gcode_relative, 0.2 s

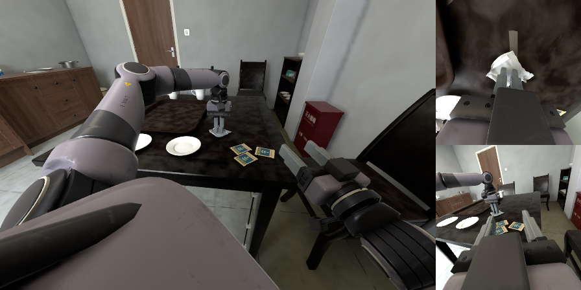R 438 179 878, 42 90 9, 91 -42 0, 60. L 483 531 774, 1 -1 -100, 71 -70 1, 12. Camera 113 70 1080, 52 66 -55, 79 -62 0

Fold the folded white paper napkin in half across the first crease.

T2 G91 G1 X-1.9 Y-1.0 Z-0.6 A0.0 B-0.1 C-1.0 S11.6
